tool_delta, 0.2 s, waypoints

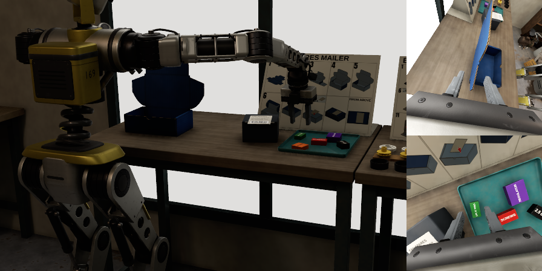R 319 474 1868, 10 98 15, 85 0 -53, 46. L -277 332 2188, 62 70 -35, -40 -10 -91, 46. Base. Camera 541, -1 27 96, 100 3 0

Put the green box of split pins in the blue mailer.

R496507519500500501500 L500500500
